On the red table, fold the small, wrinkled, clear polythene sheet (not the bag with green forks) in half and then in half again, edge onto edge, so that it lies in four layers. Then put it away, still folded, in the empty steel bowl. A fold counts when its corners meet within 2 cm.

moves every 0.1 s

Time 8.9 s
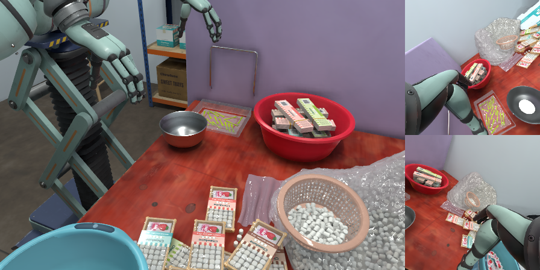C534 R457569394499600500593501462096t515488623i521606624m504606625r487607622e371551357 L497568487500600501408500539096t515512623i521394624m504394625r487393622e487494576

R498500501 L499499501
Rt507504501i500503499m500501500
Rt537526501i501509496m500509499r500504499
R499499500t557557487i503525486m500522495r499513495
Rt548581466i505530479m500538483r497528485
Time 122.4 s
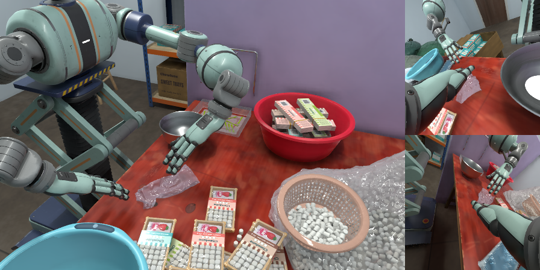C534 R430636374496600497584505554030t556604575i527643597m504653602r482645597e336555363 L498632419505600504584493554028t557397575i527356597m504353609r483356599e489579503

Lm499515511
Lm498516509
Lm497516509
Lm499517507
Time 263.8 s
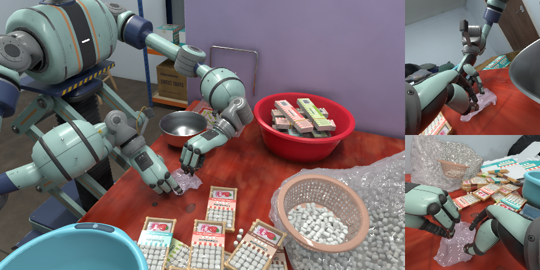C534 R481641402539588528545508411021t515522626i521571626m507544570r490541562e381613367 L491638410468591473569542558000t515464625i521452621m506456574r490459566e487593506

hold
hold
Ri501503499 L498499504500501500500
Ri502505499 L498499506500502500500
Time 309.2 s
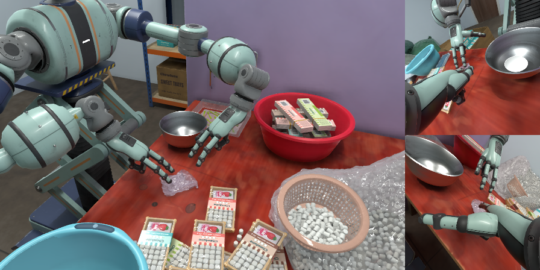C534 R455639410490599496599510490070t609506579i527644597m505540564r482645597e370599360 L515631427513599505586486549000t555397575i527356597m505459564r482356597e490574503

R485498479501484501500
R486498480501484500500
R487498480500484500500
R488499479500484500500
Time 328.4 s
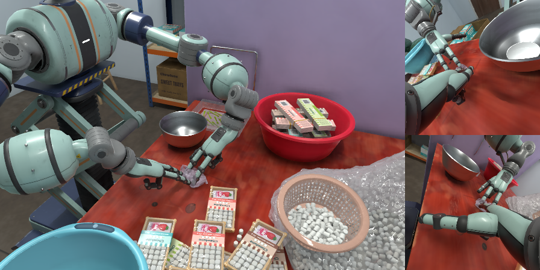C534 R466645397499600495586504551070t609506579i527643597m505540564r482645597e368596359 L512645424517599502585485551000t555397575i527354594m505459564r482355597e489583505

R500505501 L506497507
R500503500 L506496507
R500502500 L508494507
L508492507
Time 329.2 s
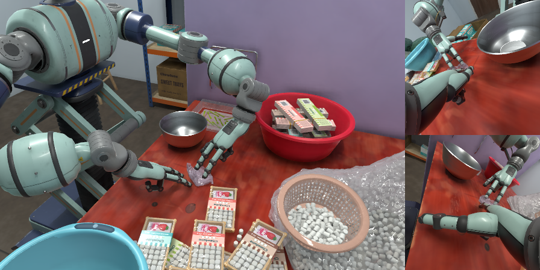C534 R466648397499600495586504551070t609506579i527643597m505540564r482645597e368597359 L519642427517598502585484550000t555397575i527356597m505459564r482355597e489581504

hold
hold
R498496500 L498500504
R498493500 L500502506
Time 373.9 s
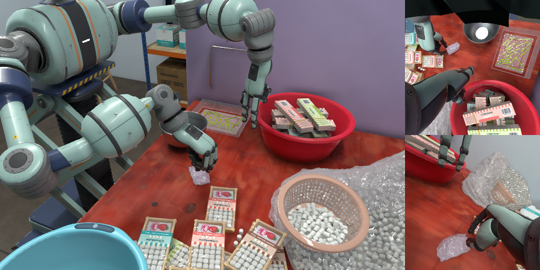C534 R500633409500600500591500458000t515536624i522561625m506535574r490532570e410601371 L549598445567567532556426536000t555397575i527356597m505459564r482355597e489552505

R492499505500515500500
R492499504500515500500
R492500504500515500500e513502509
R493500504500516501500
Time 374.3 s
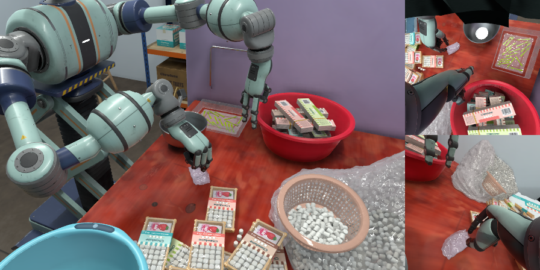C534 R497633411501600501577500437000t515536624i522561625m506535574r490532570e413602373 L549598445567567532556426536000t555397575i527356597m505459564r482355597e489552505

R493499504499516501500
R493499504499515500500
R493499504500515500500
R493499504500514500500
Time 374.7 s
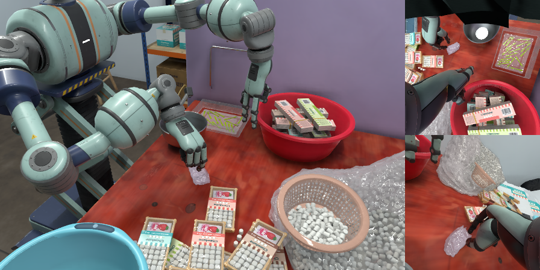C534 R494633412500600500563500422000t515536624i522561625m506535574r490532570e417604377 L549598445567567532556426536000t555397575i527356597m505459564r482355597e489552505

R495499503500509500500
hold
hold
R501503503500501501500
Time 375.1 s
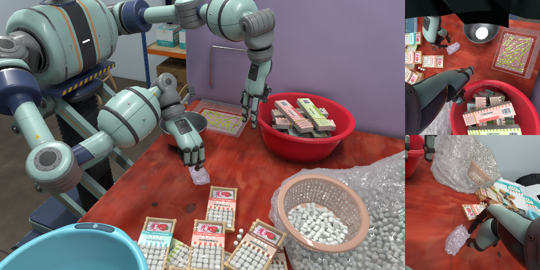C534 R494633412500600500556500417000t515536624i522561625m506535574r490532570e419605379 L549598445567567532556426536000t555397575i527356597m505459564r482355597e489552505

R502506506500503501500
R503508507501504501500
R502507506501503500500
R501506504
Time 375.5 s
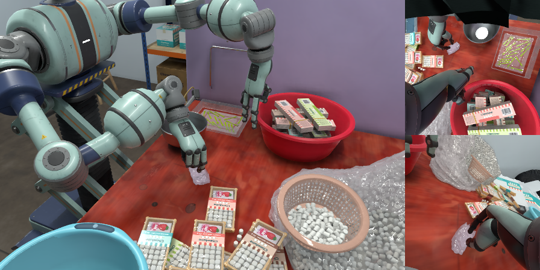C534 R495636415499600501553502415000t515536624i522561625m506535574r490532570e421607382 L549598445567567532556426536000t555397575i527356597m505459564r482355597e489552505

R500505502
R499505501
R499505501
R499505500
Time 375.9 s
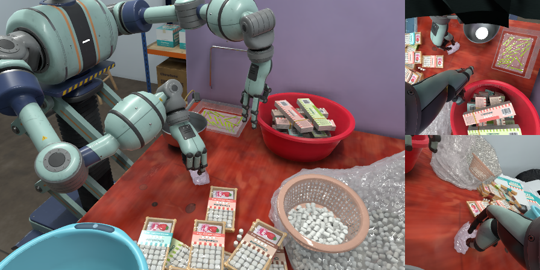C534 R495639415500600501553501415000t515536624i522561625m506535574r490532570e421608382 L549598445567567532556426536000t555397575i527356597m505459564r482355597e489552505

R499504500
R499504500
R499504501
R499503501
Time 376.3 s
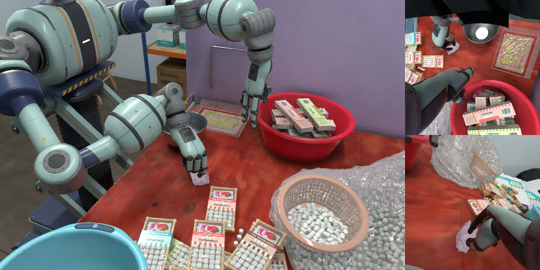C534 R495641415499600501553501415000t515536624i522561625m506535574r490532570e420609382 L549598445567567532556426536000t555397575i527356597m505459564r482355597e489552505

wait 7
R499501500
hold
hold
hold
Ri499508500
hold
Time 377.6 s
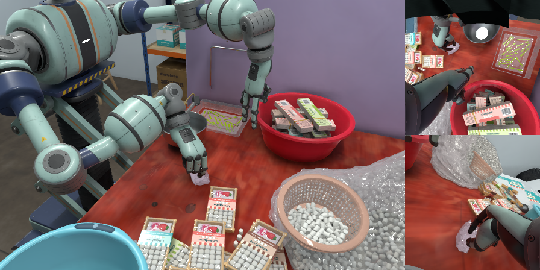C534 R495641415500600501553501415000t515535624i521561625m506535574r490532570e420610382 L549598445567567532556426536000t555397575i527356597m505459564r482355597e489552505

Ri499510500
Ri500512501
Ri501512501
Ri501511501
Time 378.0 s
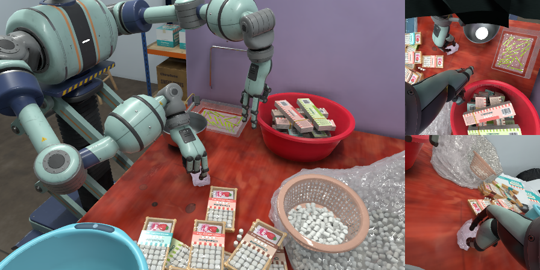C534 R495641415500600501553501415002t516537624i521572625m506535574r490532570e420610382 L549598445567567532556426536000t555397575i527356597m505459564r482355597e489552505

hold
Ri500505500
hold
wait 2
R499498501
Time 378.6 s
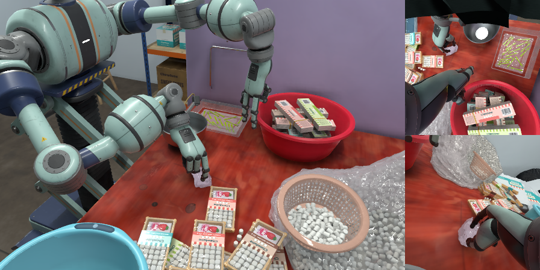C534 R495641415500600501553501415005t516536624i521578625m506535574r490532570e420610382 L549598445567567532556426536000t555397575i527356597m505459564r482355597e489552505

R499496501
R499494500
R499494500
R499494500
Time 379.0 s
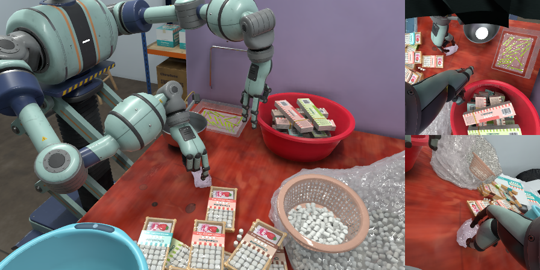C534 R495639415500600501553501415007t515536624i521580625m506535574r490532570e420609382 L549598445567567532556426536000t555397575i527356597m505459564r482355597e489552505

R499494500
R499501500
hold
hold
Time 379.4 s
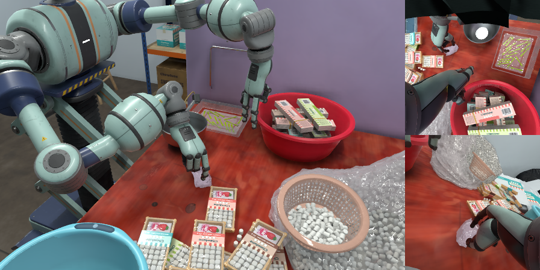C534 R495640415499600501553501415007t515536624i521580625m506535574r490532570e420609382 L549598445567567532556426536000t555397575i527356597m505459564r482355597e489552505

R499498501
hold
R500495498
R503483489
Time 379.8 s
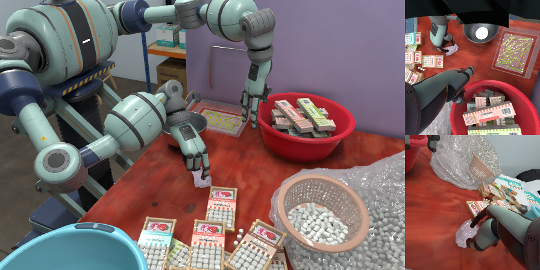C534 R496638414499600501553501415007t515536624i521580625m506535574r490532570e420609382 L549598445567567532556426536000t555397575i527356597m505459564r482355597e489552505

R504476484
R502483489
hold
R499499500
hold
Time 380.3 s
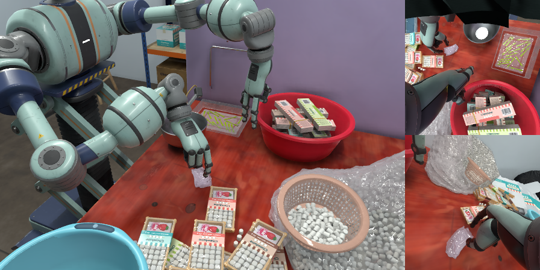C534 R497632410500600501553501415007t515536624i521580625m506535574r490532570e421605380 L549598445567567532556426536000t555397575i527356597m505459564r482355597e489552505

Ri500490500
Ri501492501
Ri500492501
Ri500491500
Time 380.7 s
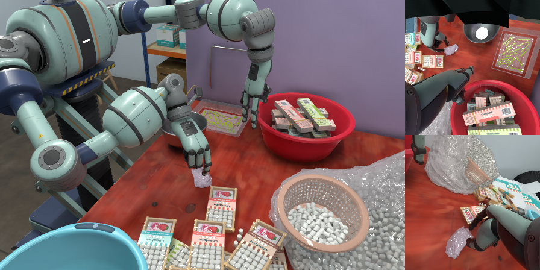C534 R497632410500600501553501415002t515536624i521571626m506535574r490532570e421605380 L549598445567567532556426536000t555397575i527356597m505459564r482355597e489552505

Ri500490499
Ri500493499
hold
hold
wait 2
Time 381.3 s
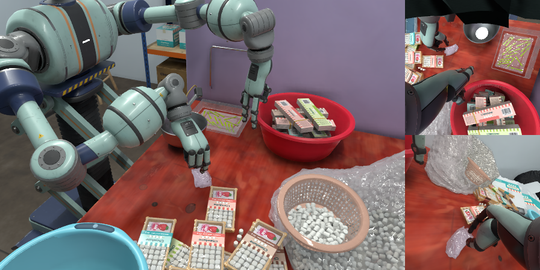C534 R497632410500600501553501415000t515536624i521562625m506535574r490532570e421605380 L549598445567567532556426536000t555397575i527356597m505459564r482355597e489552505

Rt500493500i500490498m500501508
Ri499485494m500503510
Ri499485494m500504510
Ri499487493m500505510
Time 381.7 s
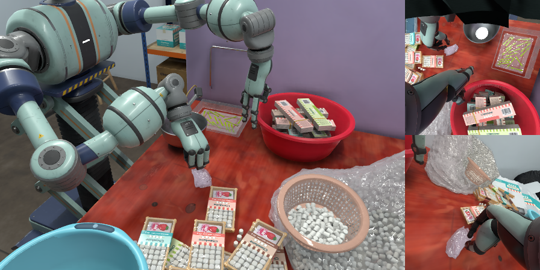C534 R497632410500600501553501415000t515529624i520546619m506538585r490532570e421605380 L549598445567567532556426536000t555397575i527356597m505459564r482355597e489552505

Ri499490493m500506510
Rm499506509
Ri500496495m499504508
Ri499496495m500502506
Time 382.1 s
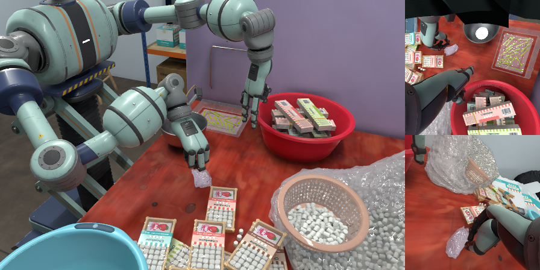C534 R497632410500600501553501415000t515528624i520537612m505544597r490532570e421605380 L549598445567567532556426536000t555397575i527356597m505459564r482355597e489552505

Ri500496495m500500505
Rt500501500i500497495m500500505
Ri500497495m500501505
Ri500497495m500501505
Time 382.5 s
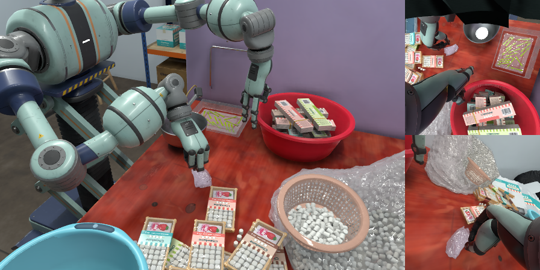C534 R497632410500600501553501415000t515527625i520535607m505545604r490532570e421605380 L549598445567567532556426536000t555397575i527356597m505459564r482355597e489552505

R499499501i499497495m500501505
R500499502500499499500i499497495m499501505
R502500503500498499500i499497495m500502505
R502500503499497500500i500497495m500502505
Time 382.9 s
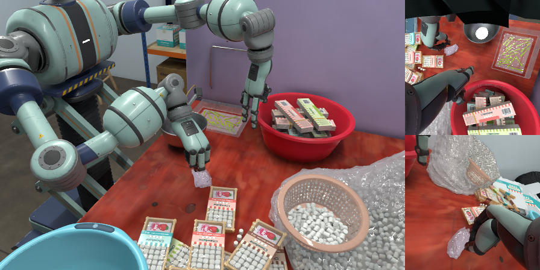C534 R498633410500600501554501416000t515527625i519533604m505547610r490532570e421605380 L549598445567567532556426536000t555397575i527356597m505459564r482355597e489552505

R502500504499497500500i500497495m500502505
R502500504500497500500i500497495m500502505
R502500504500497500500i500497494m500503505
R503499503500497500500m500503505
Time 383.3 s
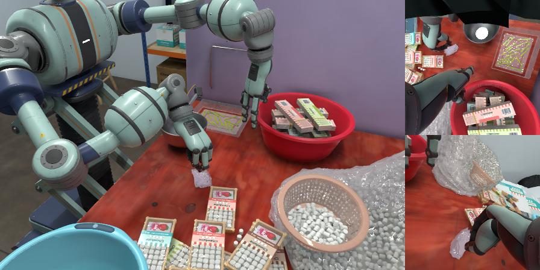C534 R499633412500600500558500419000t515526625i519532600m505550618r490532570e421605381 L549598445567567532556426536000t555397575i527356597m505459564r482355597e489552505

R503499504500497499500i499498494m500504504
R502500504500497499500m499504504
R502500504499497500500i499497494m499504504
R502500503499497500500i500497494m500503504
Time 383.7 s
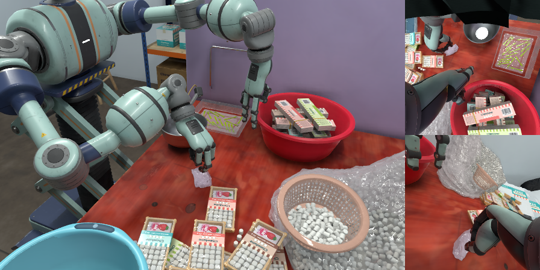C534 R501633413500600500562500421003t515526625i519532597m504556624r490532570e422605381 L549598445567567532556426536000t555397575i527356597m505459564r482355597e489552505

R502499503500497500500i500497494
Ri500498494m500501501
R500499502i500498494
R499499501i500498494
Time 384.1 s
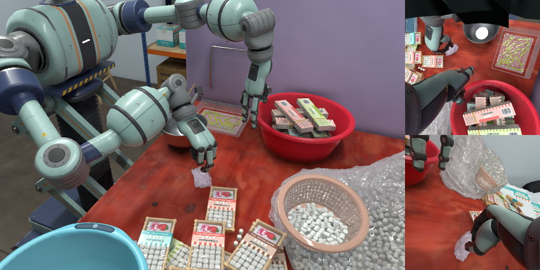C534 R501633414500600500563500423003t515526625i519532592m504557625r490532570e422605382 L549598445567567532556426536000t555397575i527356597m505459564r482355597e489552505

Ri500498494
Ri500499494
Ri500499494
R499502501i500500495
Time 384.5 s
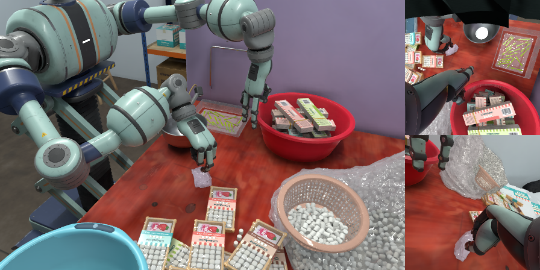C534 R501633414500600500563500423002t515527625i519531586m504557625r490532570e422605381 L549598445567567532556426536000t555397575i527356597m505459564r482355597e489552505

R499506500499500499500i500500495
R499509500i500500495
R500509499i500501495
R500508500i500501496
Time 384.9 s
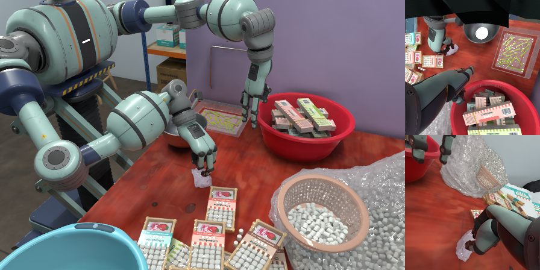C534 R502637413501600499563499423001t515528624i519532579m504557625r490532570e421607382 L549598445567567532556426536000t555397575i527356597m505459564r482355597e489552505

R499507500i500502496
R499505500i500502496e502499501
R499503500
R499502500
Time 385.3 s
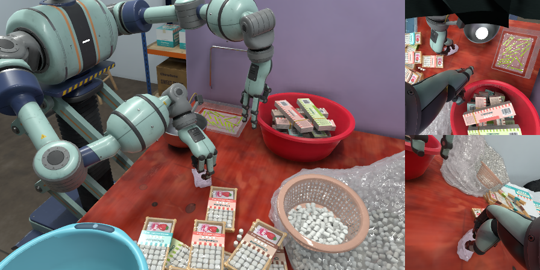C534 R502639413501600499563499423002t515529624i519534575m504557625r490532570e421607381 L549598445567567532556426536000t555397575i527356597m505459564r482355597e489552505

R499503501
R499502501
R499501501
hold
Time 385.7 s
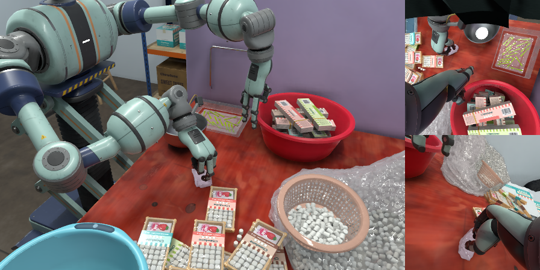C534 R502641413501600499563499423002t515529624i519534574m504557625r490532570e421607381 L549598445567567532556426536000t555397575i527356597m505459564r482355597e489552505

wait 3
R499500500
hold
hold
R499500501
hold
hold
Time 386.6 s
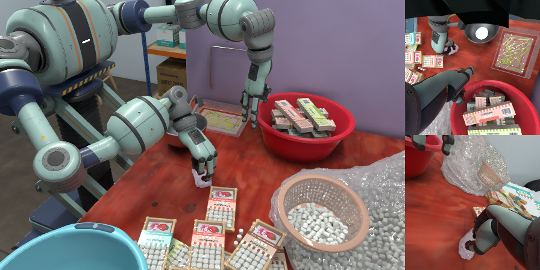C534 R502641413501600499563499423002t515529624i519534574m504557625r490532570e421607381 L549598445567567532556426536000t555397575i527356597m505459564r482355597e489552505

hold
R499500501499500499500
hold
hold
R498501500499500499500
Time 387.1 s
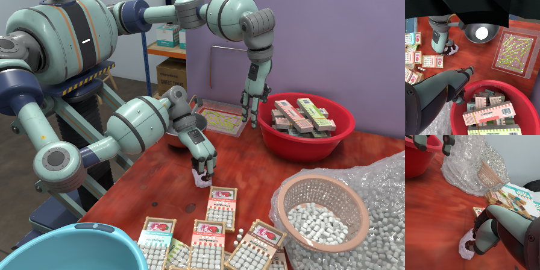C534 R502641413502600498563498423002t515529624i519534574m504557625r490532570e421608382 L549598445567567532556426536000t555397575i527356597m505459564r482355597e489552505

hold
hold
hold
R499501500501500501500
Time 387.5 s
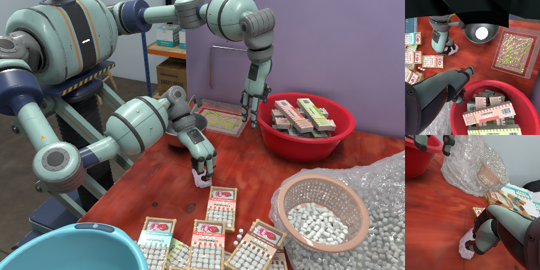C534 R502641413503600498563497423001t515529624i519534574m504557625r490532570e420608381 L549598445567567532556426536000t555397575i527356597m505459564r482355597e489552505

R500502500502500502500t499499500
Rt500499500
R499501500501500501500
Rt500499501
